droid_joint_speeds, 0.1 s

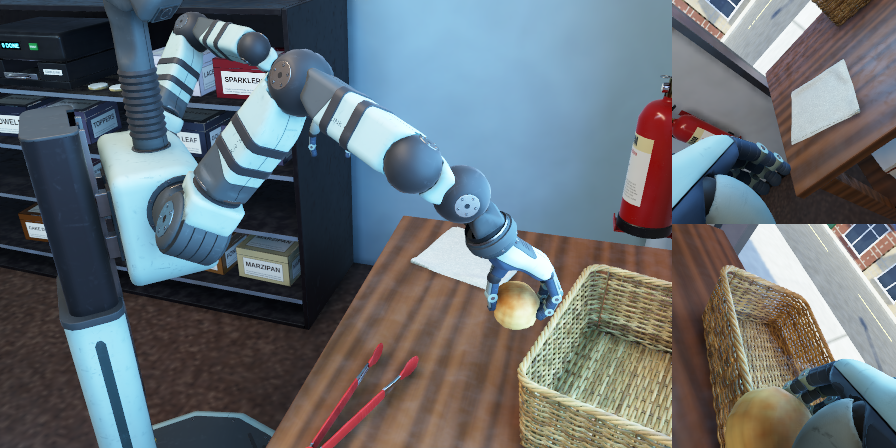R joints 147 13 -70 90 -52 -19 3, 435 -559 189, 0 5 -100, 91 -42 -3, 49, tips 13 6 104, 18 69 106, 3 67 105, -11 63 103. L joints 144 35 70 121 57 -12 -26, 436 67 206, 1 0 -100, -87 50 -1, 62, tips 12 -2 104, 18 -77 106, 4 -76 105, -10 -77 102. Torso joints 605. Camera -61 -1083 673, 36 81 -46, 91 -42 -4

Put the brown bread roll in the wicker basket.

[-0.20, 0.33, 0.27, -0.75, 0.41, -0.36, 0.88, 0.58, 0.000, 0.000, 0.000, 0.000, 0.000, 0.000, 0.000, 0.000, 0.000, 0.000, 0.000, 0.000, 0.00, 0.00, 0.00, 0.00, 0.00, 0.00, 0.00, 0.23, 0.000, 0.000, 0.000, 0.000, 0.000, 0.000, 0.000, 0.000, 0.000, 0.000, 0.000, 0.000, 0.000]
